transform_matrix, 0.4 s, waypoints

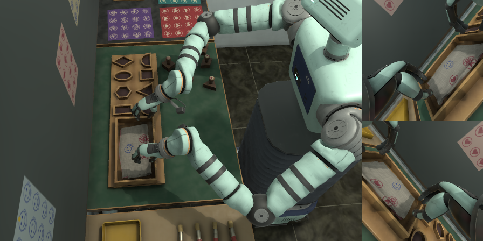R 624 -23 96, 19 0 -98, 98 11 19, 25, tips 13 21 104, 18 58 105, 3 58 105. L 624 144 95, 19 0 -98, -98 12 -18, 25, tips 13 -21 105, 17 -58 106, 3 -58 105. Base. Camera 581 623 1095, -7 -53 -85, -100 9 3
right matrix: -0.113 0.976 0.186 0.624 0.993 0.115 0.002 -0.023 -0.019 0.185 -0.983 0.096; gripper: 0.025; thumb: 0.013 0.021 0.104; index: 0.018 0.058 0.105; middle: 0.003 0.058 0.105
left matrix: -0.121 -0.975 0.185 0.624 -0.992 0.123 0.000 0.144 -0.023 -0.184 -0.983 0.095; gripper: 0.025; thumb: 0.013 -0.021 0.105; index: 0.017 -0.058 0.106; middle: 0.003 -0.058 0.105
base: 0.000 0.000 0.000

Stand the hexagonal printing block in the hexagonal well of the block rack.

right matrix: -0.115 0.983 0.142 0.620 0.993 0.117 -0.003 -0.026 -0.020 0.141 -0.990 0.110; thumb: 0.013 0.020 0.105; middle: 0.003 0.057 0.105
left matrix: -0.122 -0.982 0.144 0.621 -0.992 0.124 0.003 0.147 -0.021 -0.142 -0.990 0.108; thumb: 0.013 -0.020 0.105
